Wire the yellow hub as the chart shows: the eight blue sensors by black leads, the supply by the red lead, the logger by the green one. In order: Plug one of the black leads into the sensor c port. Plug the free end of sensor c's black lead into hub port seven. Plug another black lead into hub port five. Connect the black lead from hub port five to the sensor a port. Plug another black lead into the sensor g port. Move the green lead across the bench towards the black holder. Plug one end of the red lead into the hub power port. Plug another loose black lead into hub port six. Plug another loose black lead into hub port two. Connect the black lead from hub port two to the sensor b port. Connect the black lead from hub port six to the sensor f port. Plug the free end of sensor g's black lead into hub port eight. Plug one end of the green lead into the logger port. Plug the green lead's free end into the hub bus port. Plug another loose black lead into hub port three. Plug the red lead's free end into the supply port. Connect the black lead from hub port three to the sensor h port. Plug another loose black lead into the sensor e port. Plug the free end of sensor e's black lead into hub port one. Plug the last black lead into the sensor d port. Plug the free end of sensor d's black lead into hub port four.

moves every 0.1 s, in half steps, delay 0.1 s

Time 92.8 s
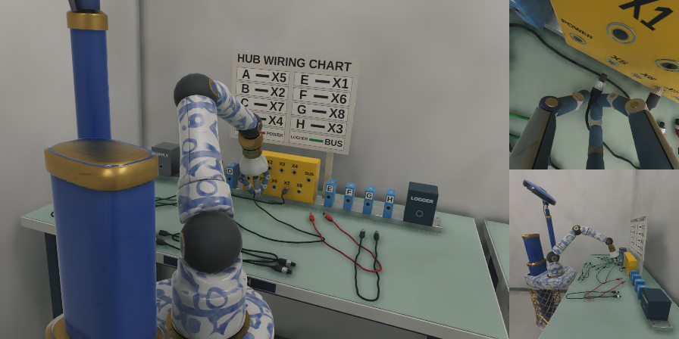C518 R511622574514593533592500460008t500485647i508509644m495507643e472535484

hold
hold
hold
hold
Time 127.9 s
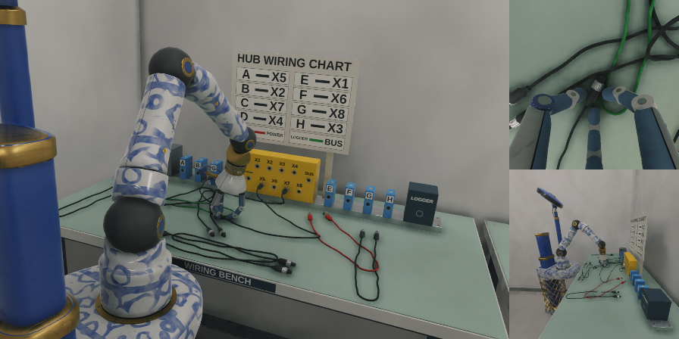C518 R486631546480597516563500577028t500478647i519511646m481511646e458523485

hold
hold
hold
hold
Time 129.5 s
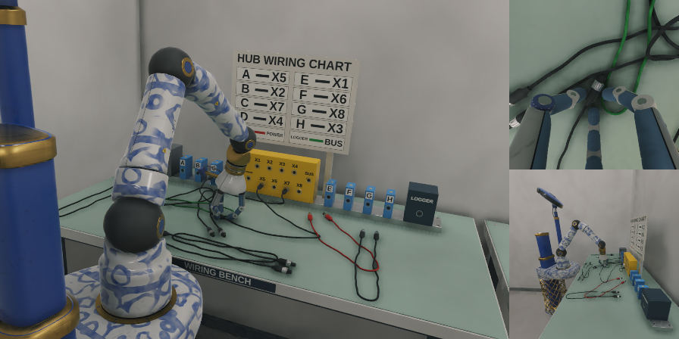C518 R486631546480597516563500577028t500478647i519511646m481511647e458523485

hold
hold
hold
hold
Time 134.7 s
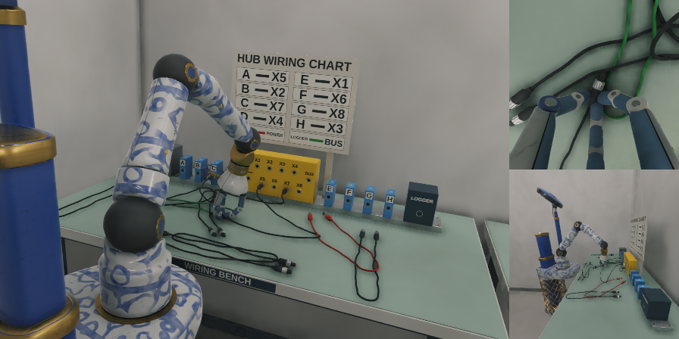C518 R486632546476597508563509577008t500485647i510508645m496507642e459526489

R505496495
R507492495t500516492i486489491m508491494
R505488495t500512495i491491494m505493497
R505476495t500513494
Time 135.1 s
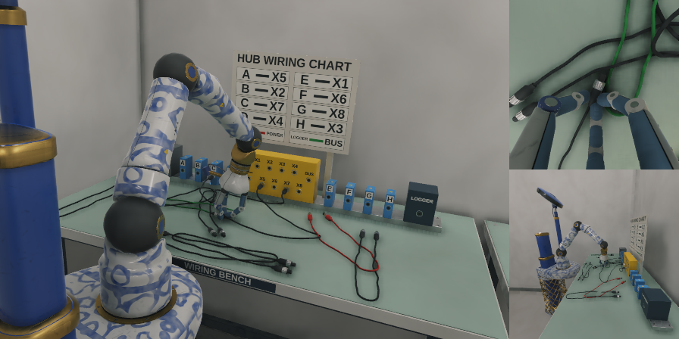C518 R488631544476597508563509577008t500485647i508508645m495507643e460525488

R504462497m505493496
R502448500i490491493
R500442500
R500456500
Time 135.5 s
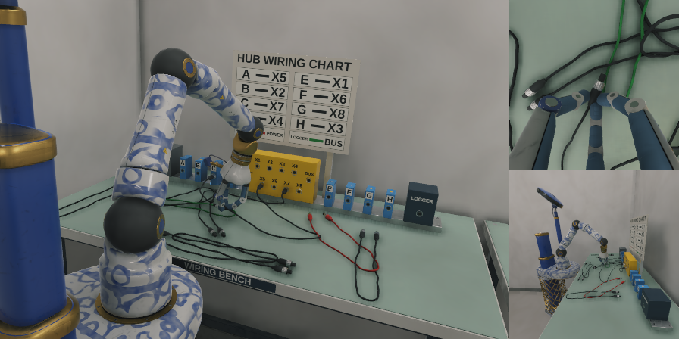C518 R488623544476597508563509577008t500485647i508508645m495507643e459523485

R500482500t500515493i488490492m508492494
Rt500514494i490491494m506493496
R500500500
Ri490490493
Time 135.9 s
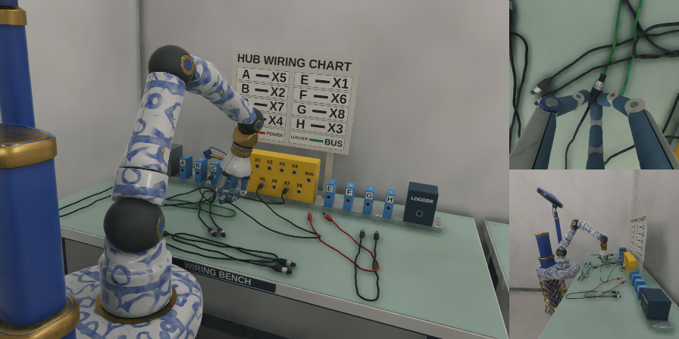C518 R488619544476597508563510577008t500485647i508509645m495507643e458521483

hold
hold
R495486505500508498500
R488472514500516498500
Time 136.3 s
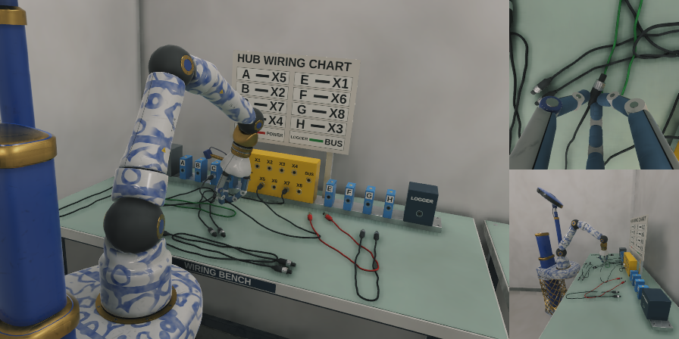C518 R488618545477597508565509576008t500485647i508509645m495507643e458521482

R474458527499526496500
R462450539499534492500
R441444557500546490500t500515492i489489492m508492494
R426450572503554491500t500517492i487488491m510490493e443498498
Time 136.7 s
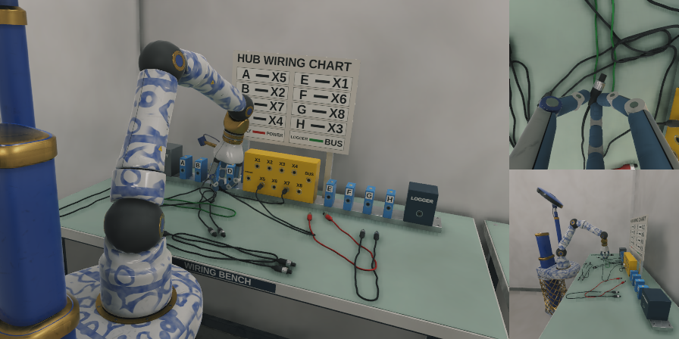C518 R482609551482598511579507561008t500485647i508509645m495507643e454519480

R416462584504560491500t500518490i485487489m511489491
R412476587507560493500t500519490i484487488m512489491
R410490587509560494500
R410500587511560494500
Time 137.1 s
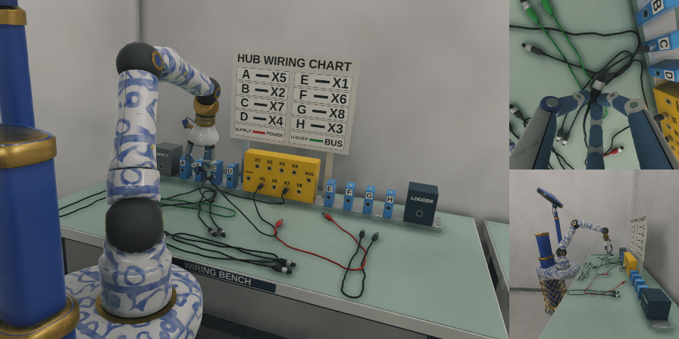C518 R465602569495598520597501523007t500486647i508509645m495507643e442521482

R412512587513558496500
R417524590516558497500
R427544588516558499500
R438562582518556499500
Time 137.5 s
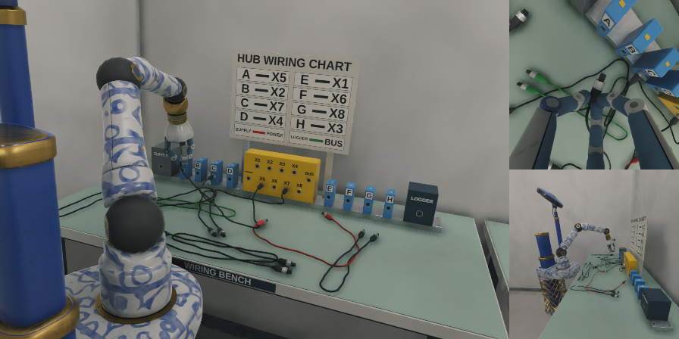C518 R447605587507596527598498481007t500486647i508509645m496507643e428530491

R461570566516542499500
R484566544510526500500
R496554525506512501500
R502538514
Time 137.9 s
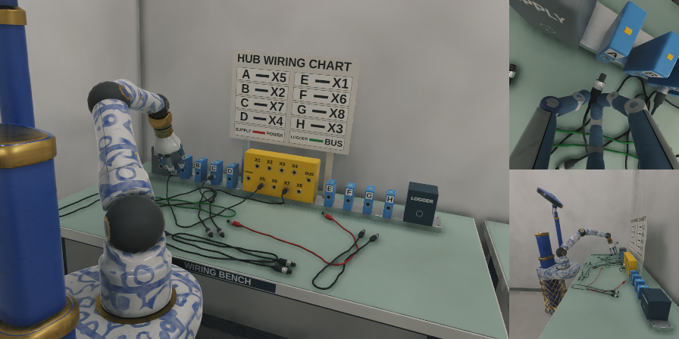C518 R439618600516593532590500456007t500486647i508509645m496507643e419545500

R503518506
Rt500514493i490490493m506492495
hold
R502500500
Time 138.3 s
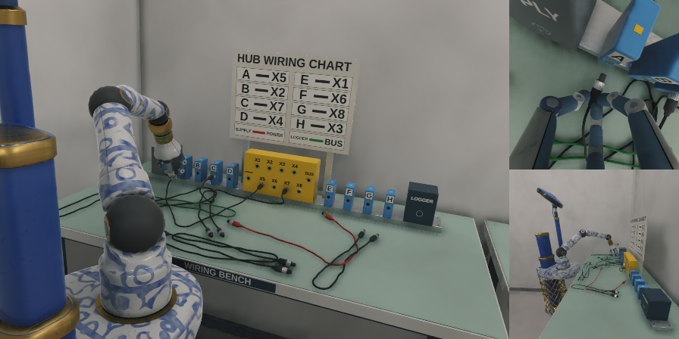C518 R439621601516593533590500456007t500485647i508509645m495507643e418548502

hold
hold
hold
hold
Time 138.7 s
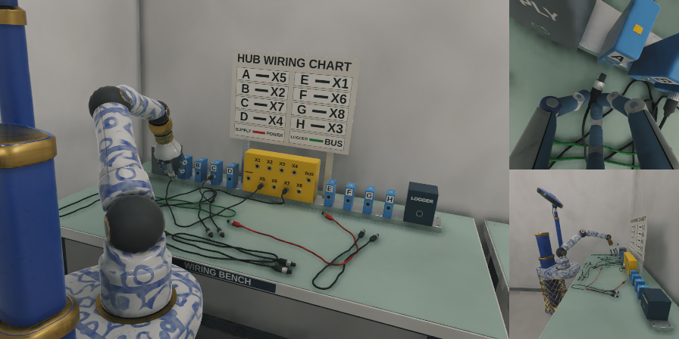C518 R440622601516593533590501456007t500485647i508509645m495507643e419547502

hold
R504492511491502506500
R507486519483504509500
R510492521487504506500t500515493i489489492m507492495
R506496513t500516492i487488491m509491493
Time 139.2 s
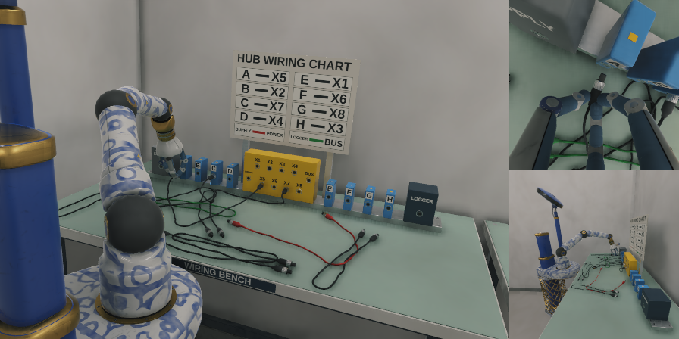C518 R440620604513596526589500454007t500485647i508509645m495507643e424553508

R503498508t500515493i489489492m507492495
R503500508t500514493i490490493m506492495
hold
R503500506500500502500
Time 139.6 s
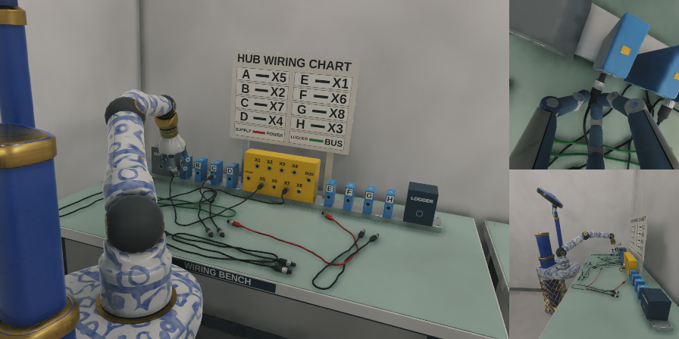C518 R441620605513596525589500454007t500485647i508509645m495507643e426555509

R503498506
R503498506t500515492i489489492m508492494
Rt500517492i488488491m510491493
Rt500518491i486487490m512490491
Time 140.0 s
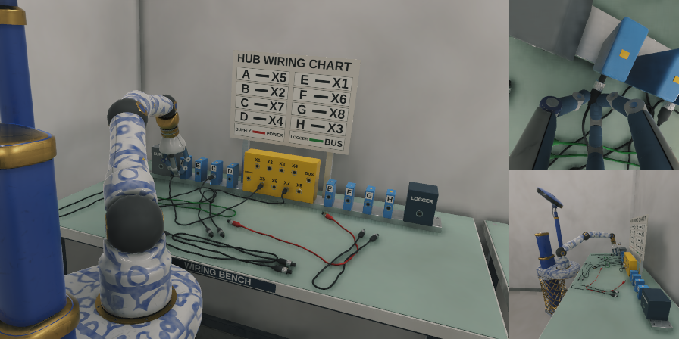C518 R441620606512596525589501454007t500485647i507509645m494507644e427556510

Rt500519490i486486489m513489490
hold
hold
hold
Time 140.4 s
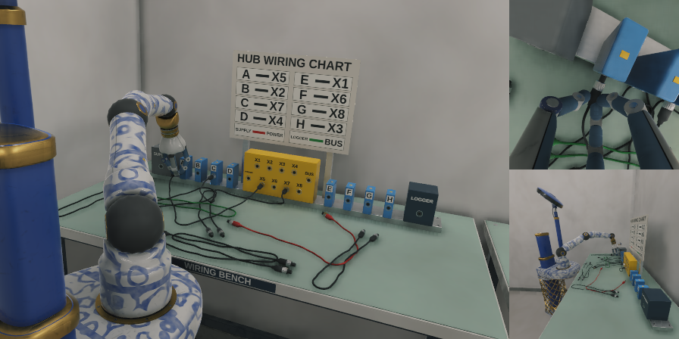C518 R441620606512596525589501454007t500486647i507509645m495507644e427556510

hold
hold
R505498505t500521488i483484486m517488487
R507496507t500525485i479482482m520485483
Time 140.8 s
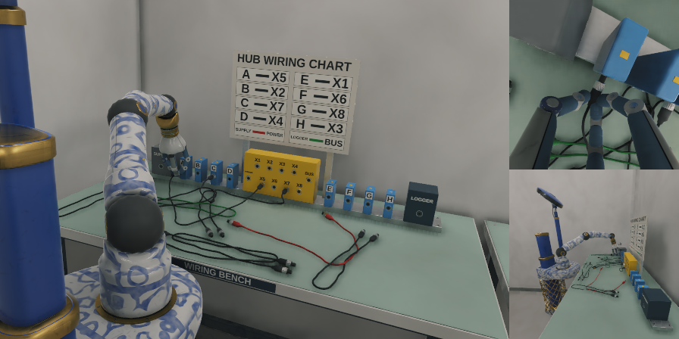C518 R441620606512596525589501454007t500486647i507509645m495507644e427556510

Ri479481481m521485482
R507498507
Rt500525485i478482481m521485483
hold
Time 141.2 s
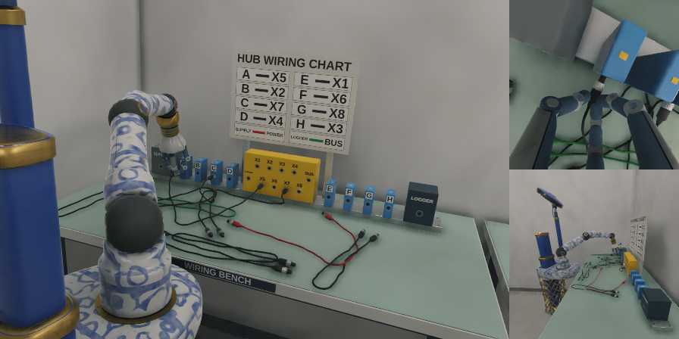C518 R441619606512596525589501454006t500486647i506509645m494507643e427556510

hold
hold
hold
hold
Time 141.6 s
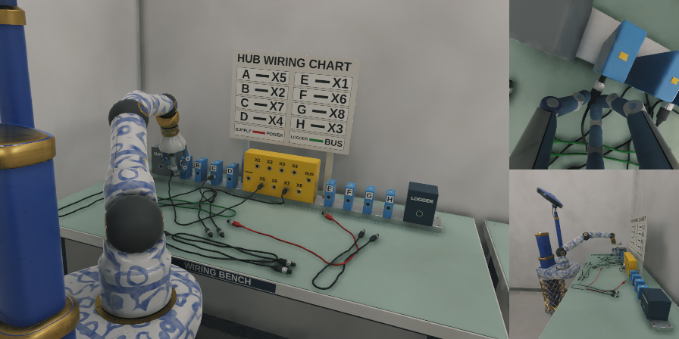C518 R441619606512596525589501454006t500486647i505509645m494507644e427556510

R502504500504500497500
R499506492508500497500
R495508485509500496500
R493506481508500497500t500523487i481483484m518486486e464474472
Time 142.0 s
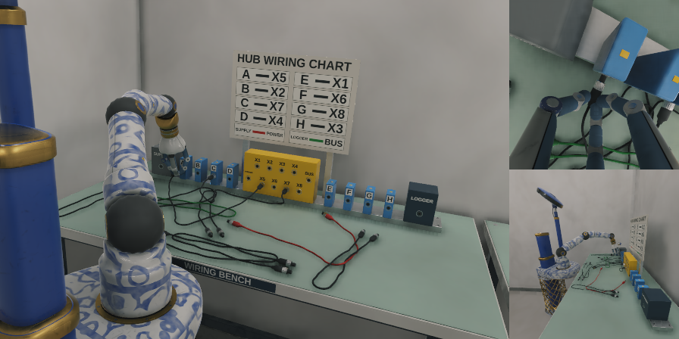C518 R441620605513595528589502454006t500486647i505509645m495507643e424552507

R490506479507500495500t500520489i484485487m514488489
R493506481507500495500t500519490i486486488m513489490
R496504487
hold
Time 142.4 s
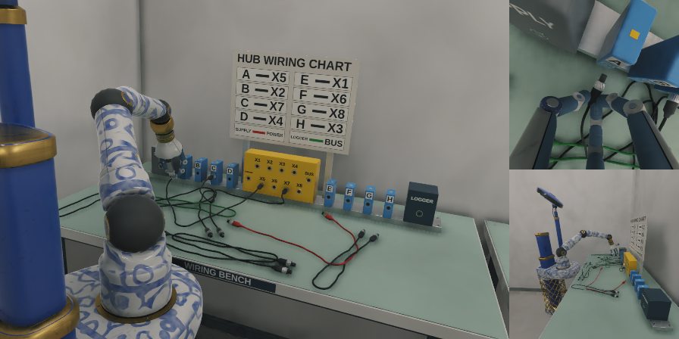C518 R439621602515593533589502454006t500486647i506509645m495507644e418548502

hold
hold
hold
R504492511491496504500
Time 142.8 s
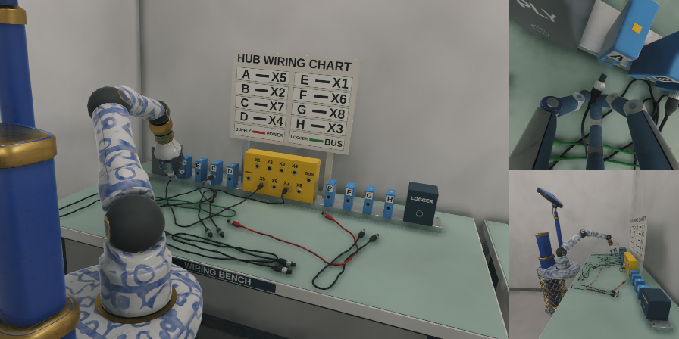C518 R439621601515593533589502454006t500486647i506509645m495507644e418548502

R508486521485494505500
R512490520487496504500t500520489i484485487m515488489
R506496513t500522487i481484484m517486486
R503498508t500521489i483485486m516487488
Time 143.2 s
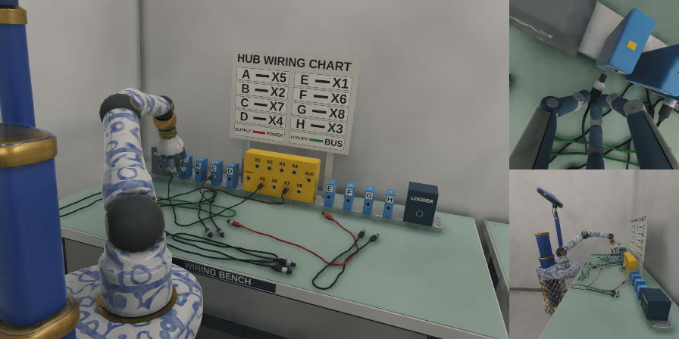C518 R440620604513596525590500457006t500486647i506509645m495507644e425554508

R503500508t500519490i485486488m513489490
R503498506
R503500506
R503498504
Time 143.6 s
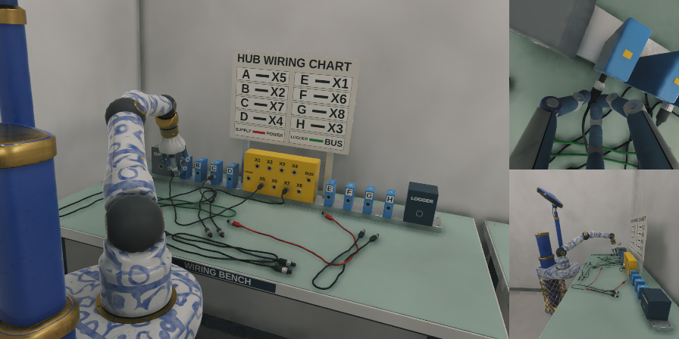C518 R441620606512596525590500457006t500486647i506509645m495507644e425555509

R503498504
R503498504t500520489i484485487m515488489
Rt500523487i482484484m517486486
Rt500525486i479482482m519485484
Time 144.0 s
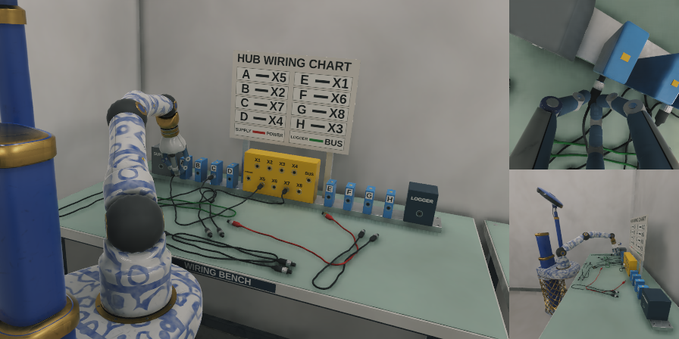C518 R441619606512596525590500457006t500486647i506509645m495507644e426556510

Rt500526484i478482480m521484482
hold
hold
hold
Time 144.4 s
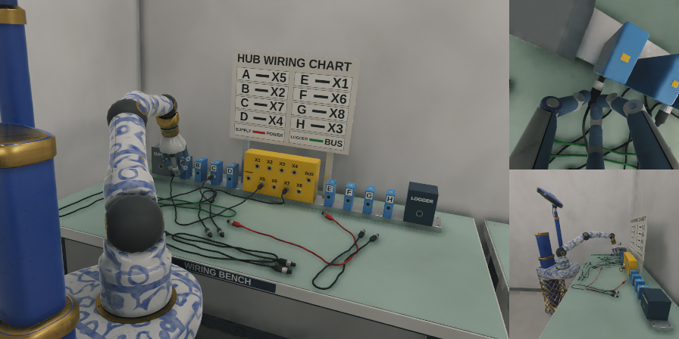C518 R441619606512596525590500457006t500486647i506509645m495507644e426556510

Rt500525485
Rt500526484i477481479m522484481
R502498502t500527483i476481478m522483480
R505496505
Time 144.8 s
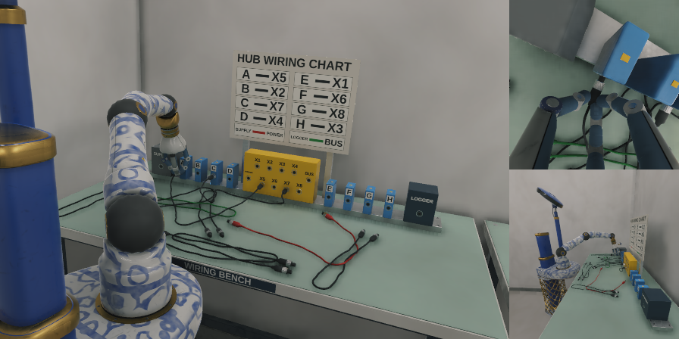C518 R441619606512596525590500457006t500486647i506509645m495507644e426556510

R505494507
R505494507502500500500
R508496509
R508496513m523483480
